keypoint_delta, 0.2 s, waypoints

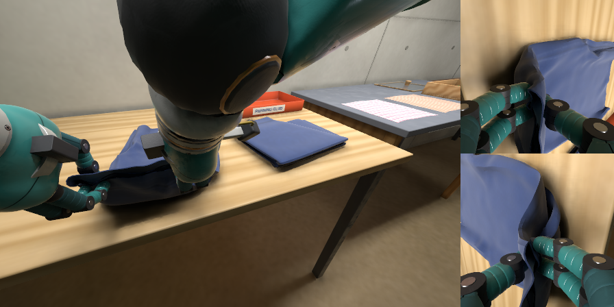R -76 176 234, -28 77 58, 33 64 -69, 0, tips 0 -10 146, 12 4 146, -12 5 147. L -202 168 195, -15 77 62, -18 -64 75, 0, tips 0 5 146, 12 -13 146, -12 -10 148. Base. Head -20 32. Camera 266, 0 53 85, 100 0 0

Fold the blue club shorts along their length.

R494464517500498502500498502t500534479i500476486m500473485 L493465517500498502500498503t500484492i500509496m500516493 B500500500
